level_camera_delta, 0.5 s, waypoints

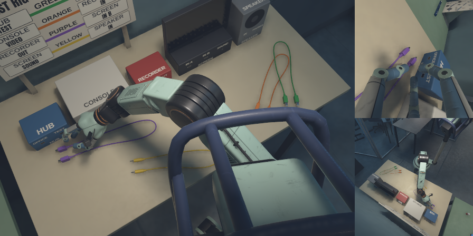R -376 1053 420, -75 62 -24, -55 -39 74, 25, tips 0 -21 147, 17 10 146, -17 10 147. Base. Camera 1113, -2 90 43, 100 2 0

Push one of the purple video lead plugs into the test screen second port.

R484515495500500500499t500500500i500500501m500501500 B500500500
